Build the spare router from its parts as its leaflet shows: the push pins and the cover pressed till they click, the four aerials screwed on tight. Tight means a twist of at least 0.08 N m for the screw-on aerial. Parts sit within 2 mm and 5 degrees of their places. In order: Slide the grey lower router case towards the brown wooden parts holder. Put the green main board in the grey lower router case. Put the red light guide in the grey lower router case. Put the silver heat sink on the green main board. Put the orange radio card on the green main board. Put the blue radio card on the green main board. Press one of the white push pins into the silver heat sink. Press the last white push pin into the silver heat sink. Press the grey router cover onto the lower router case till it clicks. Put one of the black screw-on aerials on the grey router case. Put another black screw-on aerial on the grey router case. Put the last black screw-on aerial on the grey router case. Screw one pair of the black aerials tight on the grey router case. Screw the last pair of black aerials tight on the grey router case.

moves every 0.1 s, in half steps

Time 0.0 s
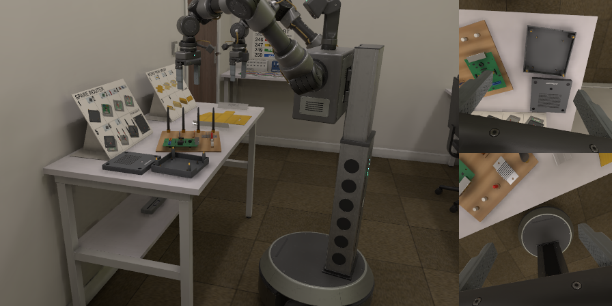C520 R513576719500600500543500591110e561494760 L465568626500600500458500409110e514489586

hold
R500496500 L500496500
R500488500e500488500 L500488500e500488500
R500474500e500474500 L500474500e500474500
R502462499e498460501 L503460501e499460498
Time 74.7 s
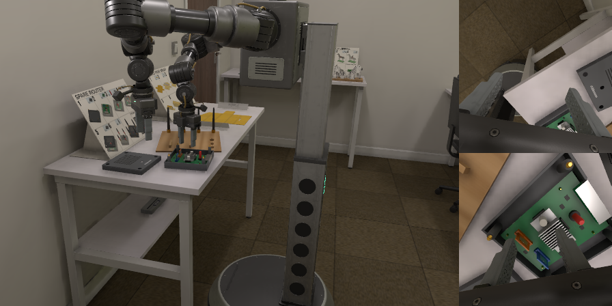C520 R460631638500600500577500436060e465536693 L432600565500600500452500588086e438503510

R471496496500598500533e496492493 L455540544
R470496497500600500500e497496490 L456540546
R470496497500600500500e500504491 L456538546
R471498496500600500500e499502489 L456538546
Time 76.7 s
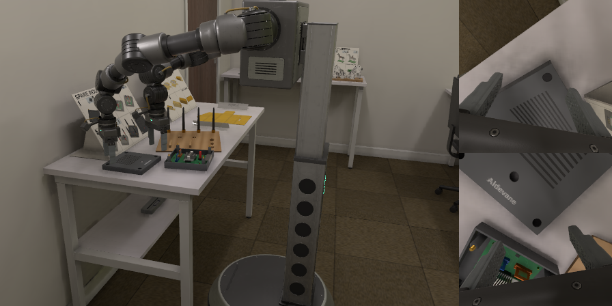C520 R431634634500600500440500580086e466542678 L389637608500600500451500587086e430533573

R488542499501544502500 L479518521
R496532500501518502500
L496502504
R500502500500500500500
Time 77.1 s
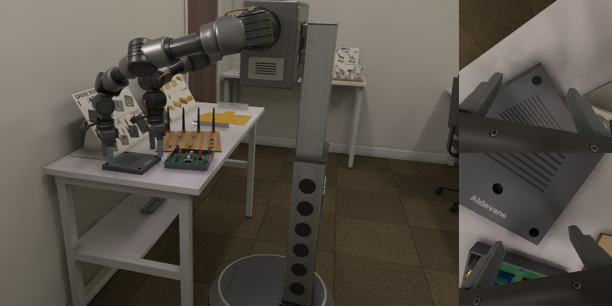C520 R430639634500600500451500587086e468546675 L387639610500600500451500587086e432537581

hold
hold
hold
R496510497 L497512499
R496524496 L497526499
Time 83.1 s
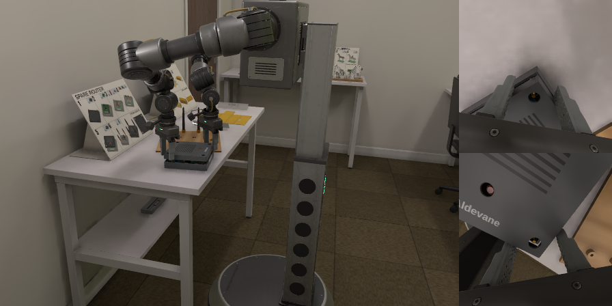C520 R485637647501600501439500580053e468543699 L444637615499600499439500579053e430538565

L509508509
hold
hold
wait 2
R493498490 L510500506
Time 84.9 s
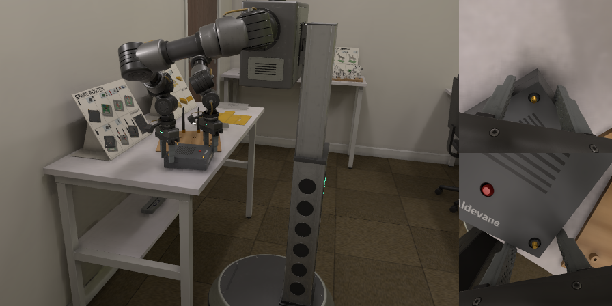C520 R485639647501600501440500580053e469545699 L444639615499600499439500580053e430539566

L511492508
hold
hold
hold
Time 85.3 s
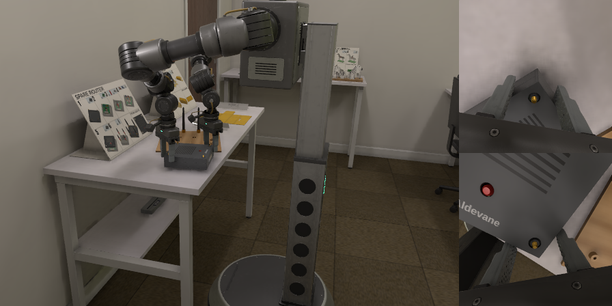C520 R485639647501600501440500580053e469545699 L444638615499600499439500580053e430538566

R492502493 L508504507
R494506492 L510508506
R494506492
hold
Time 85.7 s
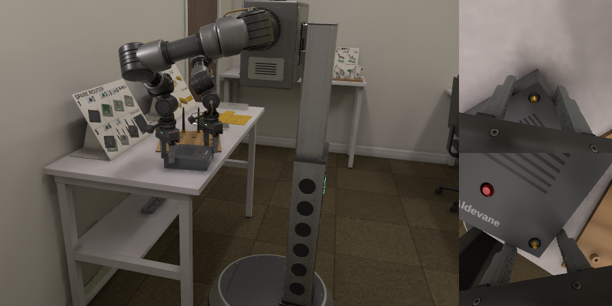C520 R485640647501600501440500580053e469546699 L444640615499600499439500580053e430539566

L509500509
hold
hold
R492498493498500501524 L509500509504500498524
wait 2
L503500501500500500500
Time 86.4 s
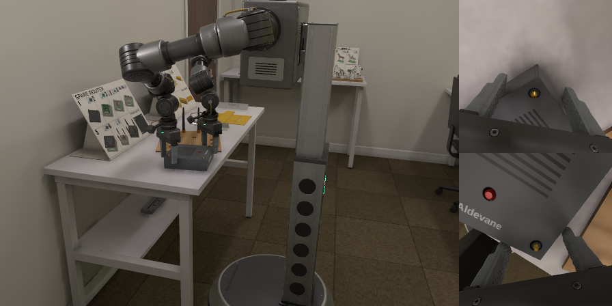C520 R484640646501600500440500580076e469545699 L445640616499600500439499580077e430540566

hold
hold
R502486499 L500490500
R502464499 L500472500
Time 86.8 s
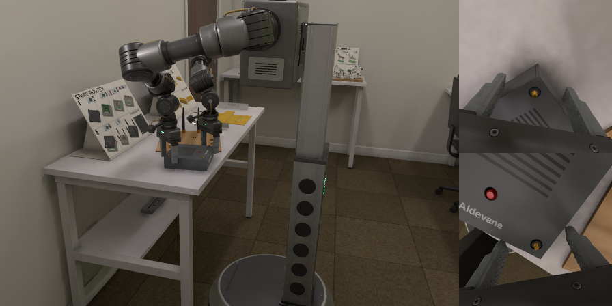C520 R484638646500600500440500580077e469545699 L445639616499600500440499580077e430539566

R499434503e480440496 L498454501
R495410507500498500500e471400496 L500442500
R479406530500488500460e479388521 L500430491500498500500
R457420566500478500460e500400567 L500418478500494500500
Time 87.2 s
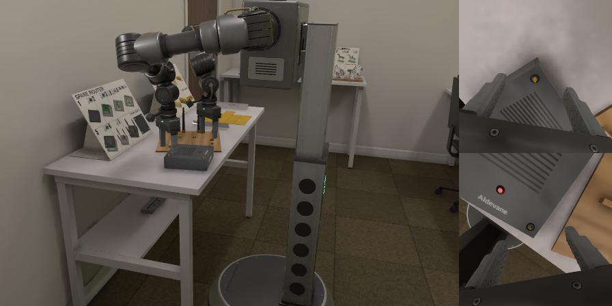C520 R481622649500600500436500577077e464529700 L445627615499600500439499579077e428532565

R440448596500468500460 L498418459499488498505
R428470611500464500500 L495426440499482498500e489420445
R425484615500462500474 L495436422499476498500e492422426
R424488613500462500500 L496446411500472500497e500440413
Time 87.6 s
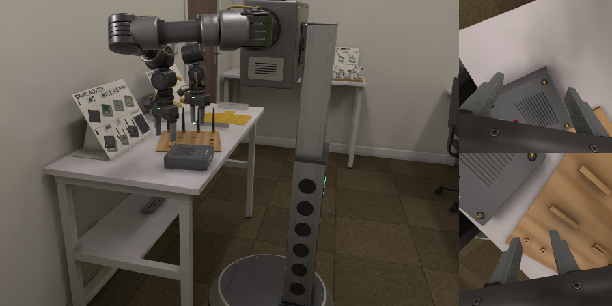C520 R467616670500600499419500559037e470518721 L444612603499600500429499570082e426518554

R426490612500460500500 L497454403499472498500e506462403
R424490613500460500500 L496458402499472498500e514464402
R425492615501460502500 L495460404499472498500
R423492616501462502500 L495460404500470500500
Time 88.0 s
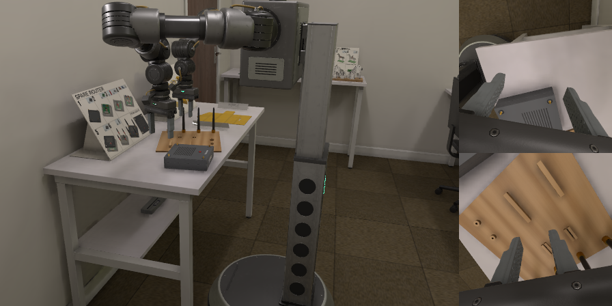C520 R452614692500600499407500536036e478512736 L444604584500600500417500555080e428510534

R425492615501462502500e523478529 L493458405500470500500
R424490613500460500500e515478517 L495458404498470501500
R424490613500460500500e506482508 L495460404497472499500e547462401
R425490610501462502500 L497464412499474498500e551458413
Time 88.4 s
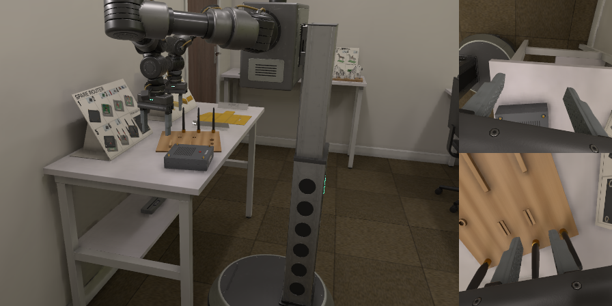C520 R438612714501600499401501510036e482509740 L443596566499600500408499538079e436505513

R432490602501466502500e496504497 L494466425500478500500e550460420
R449496581501472502500e495516494 L499478443500482500500
R468498552501482502500 L499484462497488499500
R483500524 L500492482
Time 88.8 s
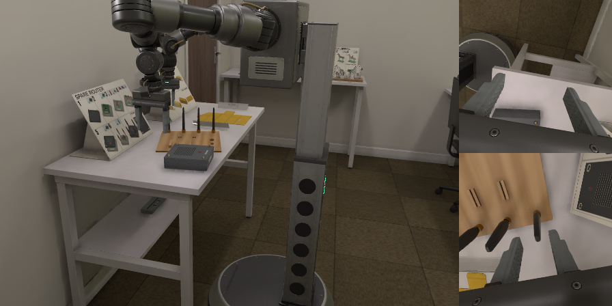C520 R428611728500600499400500494036e481510739 L442592555500600500404500528079e445499500

hold
L499500498500500500500
hold
hold
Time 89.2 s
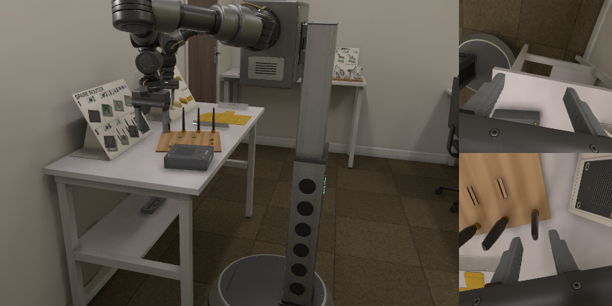C520 R428611729500600500400500494036e481510739 L442592555500600500404500527079e445499500

hold
hold
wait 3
R502524499502498499500
R502550499e495548494
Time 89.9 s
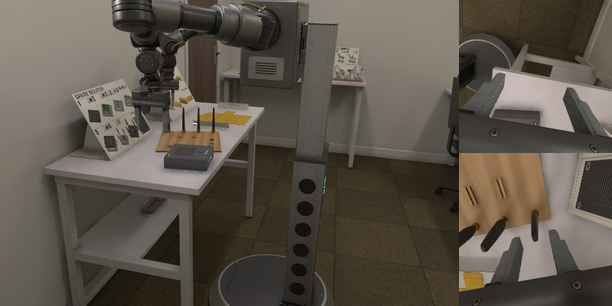C520 R428614729500600500400500493036e480511738 L442592555500600500404500527079e445499500

R504574498
R501582502
R501576502
R500560500
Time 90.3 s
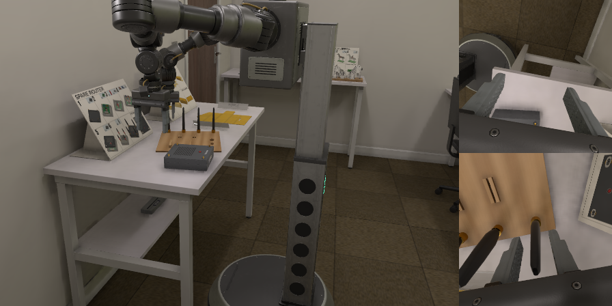C520 R428629729501600500400501493036e479523736 L442592555500600500404500527079e445499500

R500536500
R500518500
hold
L501500502
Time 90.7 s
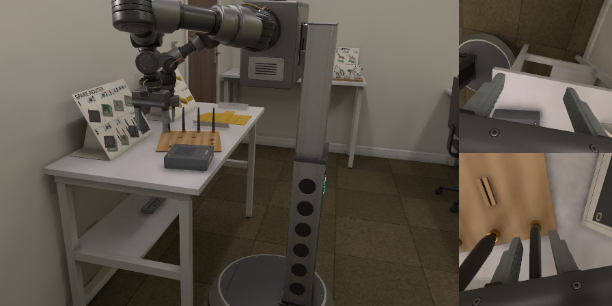C520 R428632729500600500400500493036e478527734 L442592555500600500404500527079e445499500

R500500500500500500464
hold
hold
hold
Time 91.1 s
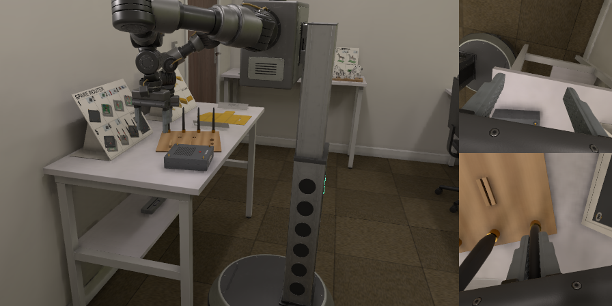C520 R428632729500600500400500493011e478527734 L442592555500600500404500527079e445499500

hold
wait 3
R502472499
R505446491
R512434456500504500500
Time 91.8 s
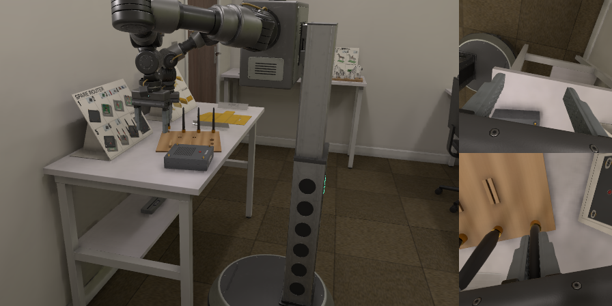C520 R428626728500600501400500493010e479524736 L442592555500600500404500527079e445499500

R523446415499506498500
R530462385499508498500e490470489
R532476375500508500500
R535486371500508500500
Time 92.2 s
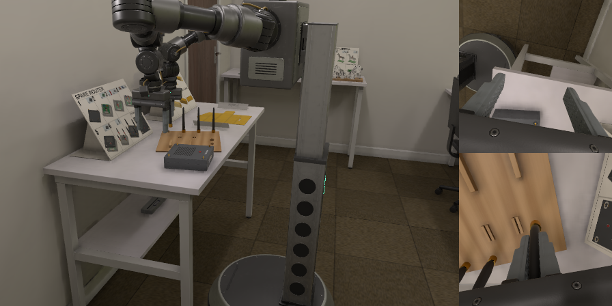C520 R434619706500600501400500498010e478517735 L442592555500600500404500527079e445499500

R533490372499508498500
R534490374499510498500
R534490374500510500500
R535490371500508500500e465506433
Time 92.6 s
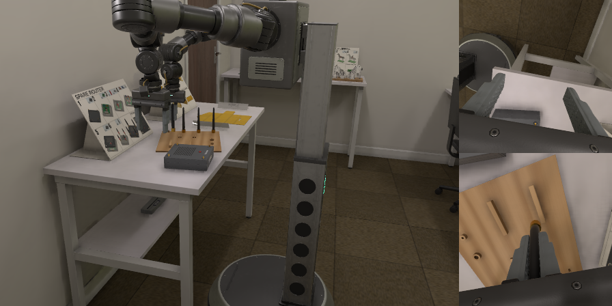C520 R441617682500600501400500505010e473519726 L442592555500600500404500527079e445499500

R535490371499508498500e466504426
R534490374497508499500e464504418
R532490379498508501500
R528492399500506500500
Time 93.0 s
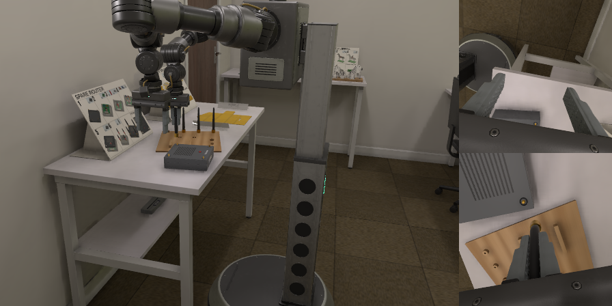C520 R448616657500600500401500510010e466520711 L442592555500600500404500527079e445499500

R518492424500506500500
R513496458
R505500484
hold
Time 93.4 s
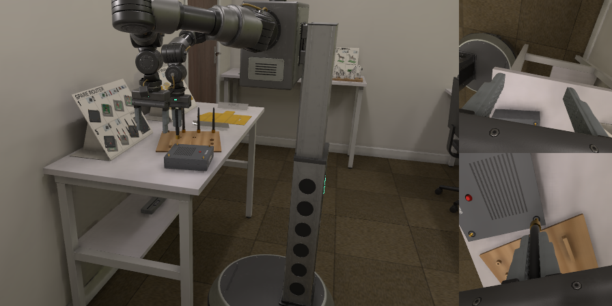C520 R450615650500600500401500512010e464521703 L442592555500600500404500527079e445499500

hold
hold
R499506498
R497514499
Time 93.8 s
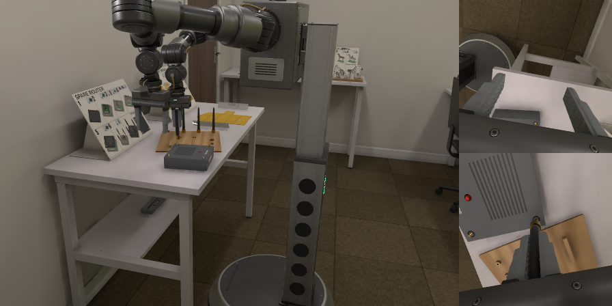C520 R450616650500600500401500512010e464521703 L442592555500600500404500527079e445499500

R497520499500498500500
R498518501
R500514500
R500512500
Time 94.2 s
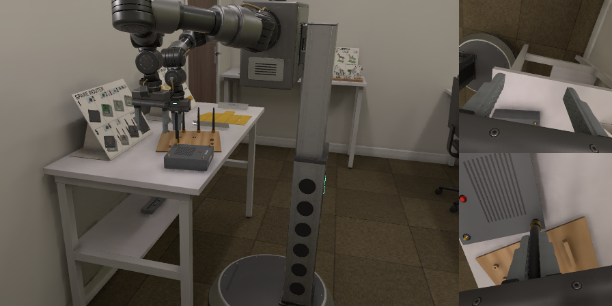C520 R449619650500600500401500511010e464524702 L442592555500600500404500527079e445499500

R500512500
R500514500
R501510502
hold
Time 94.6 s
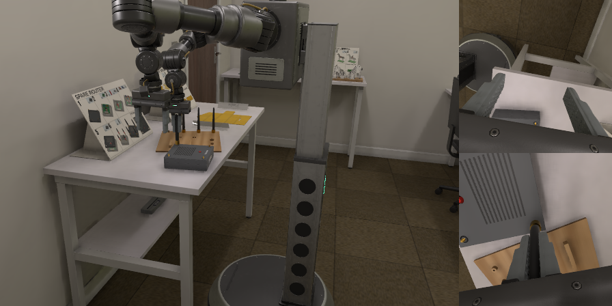C520 R449621650500600500401500511010e464525702 L442592555500600500404500527079e445499500

hold
R500502500500530500500
R500502500500558500500
R500500500500576500500e503514501
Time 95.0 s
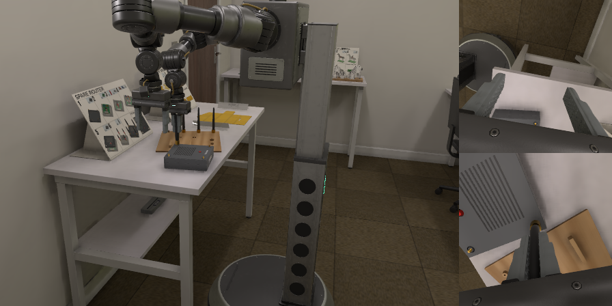C520 R449621650500600500406500534010e465527703 L442592555500600500404500527079e445499500

R500500500500574500500e499494498
R500500500500550500500
hold
hold
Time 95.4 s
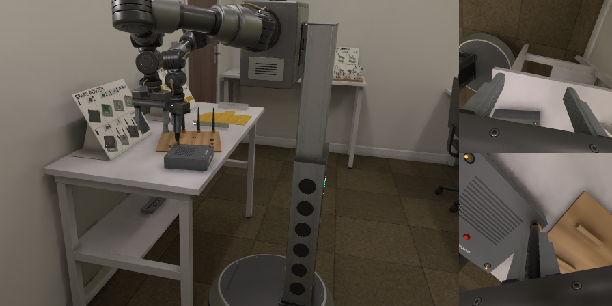C520 R449621650500600500420500560010e464526702 L442592555500600500404500527079e445499500

hold
R500500500500500500523
hold
hold
hold
